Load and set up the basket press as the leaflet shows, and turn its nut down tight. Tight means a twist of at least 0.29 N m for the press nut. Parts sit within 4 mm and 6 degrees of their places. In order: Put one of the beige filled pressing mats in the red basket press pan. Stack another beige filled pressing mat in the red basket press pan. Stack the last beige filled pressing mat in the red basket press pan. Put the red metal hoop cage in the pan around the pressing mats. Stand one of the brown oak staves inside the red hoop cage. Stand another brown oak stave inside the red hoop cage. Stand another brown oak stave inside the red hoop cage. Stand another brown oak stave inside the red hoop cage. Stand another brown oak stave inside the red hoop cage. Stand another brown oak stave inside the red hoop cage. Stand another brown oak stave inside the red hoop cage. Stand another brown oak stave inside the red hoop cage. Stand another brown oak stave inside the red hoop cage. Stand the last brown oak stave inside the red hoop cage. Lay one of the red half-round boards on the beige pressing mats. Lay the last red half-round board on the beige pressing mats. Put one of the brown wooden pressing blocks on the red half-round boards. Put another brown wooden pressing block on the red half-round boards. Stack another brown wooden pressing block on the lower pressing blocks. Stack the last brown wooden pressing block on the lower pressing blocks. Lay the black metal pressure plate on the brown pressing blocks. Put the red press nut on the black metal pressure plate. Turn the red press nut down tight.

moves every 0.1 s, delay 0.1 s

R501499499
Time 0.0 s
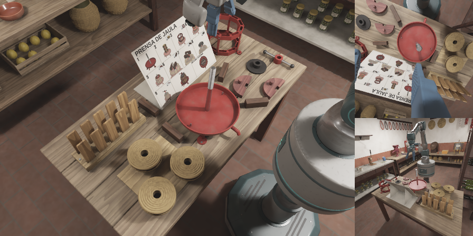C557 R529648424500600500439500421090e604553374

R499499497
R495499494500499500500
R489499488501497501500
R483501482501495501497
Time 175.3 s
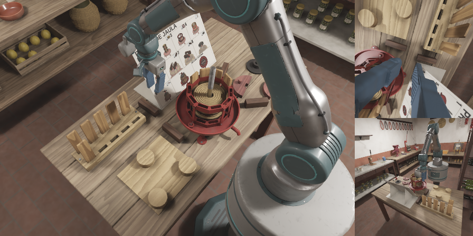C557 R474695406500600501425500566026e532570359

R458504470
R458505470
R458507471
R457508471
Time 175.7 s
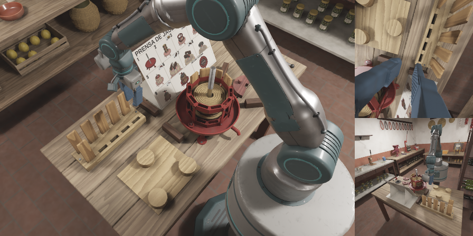C557 R456697393500600501425500566026e521575355

R457508470
R458508471
R459508472
R459510472
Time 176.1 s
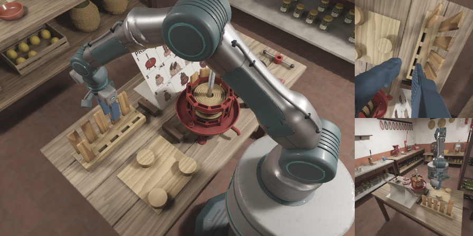C557 R437701381501600500425500566026e510583349

R459513471
R461516472
R464519474
R473525480
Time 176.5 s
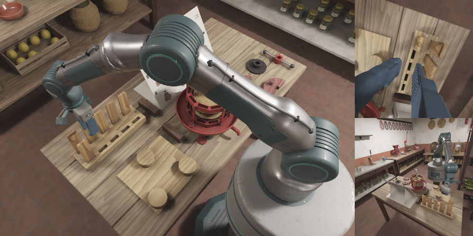C557 R419707368501600500425500566026e499596344

R484530487
R494527494
R500520498
R503513500
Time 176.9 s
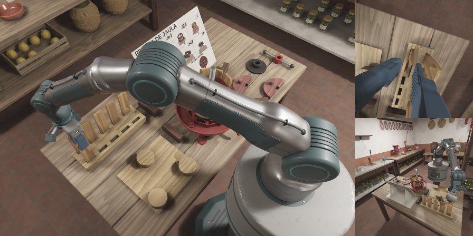C557 R411719362501600500425500566026e492607342

R503509499
R502504500
hold
hold
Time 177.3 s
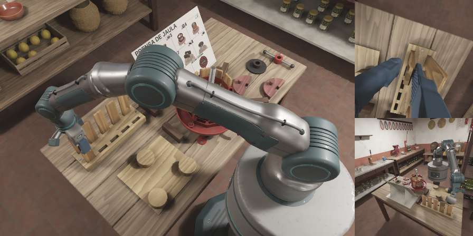C557 R411724362500600500424500566026e491609342

R502498500500500500474
hold
hold
hold
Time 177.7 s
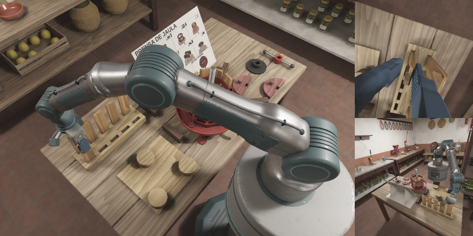C557 R411724362500600500425500566016e491609342

hold
hold
R501498500
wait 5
R503498501
hold
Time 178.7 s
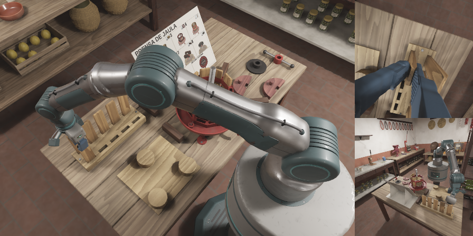C557 R411724362500600500424500566011e491610342

hold
R502498501
hold
hold
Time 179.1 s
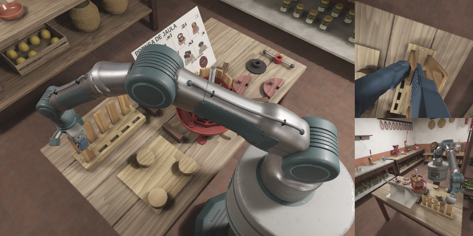C557 R412724362500600500425500566011e491609342

R502493500
R502488500
R502483500
R502481501
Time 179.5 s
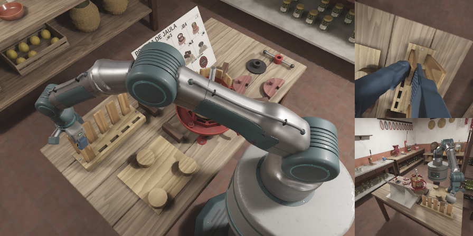C557 R412721362500600500425500566011e491608342

R502475501
R503469501
R508463503
R515458506
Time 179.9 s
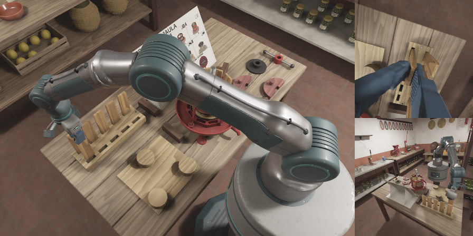C557 R412710362500600500425500566011e494602341

R523457511500498500500
R530459516500495500500
R536464520500493499500
R539467521499493499500
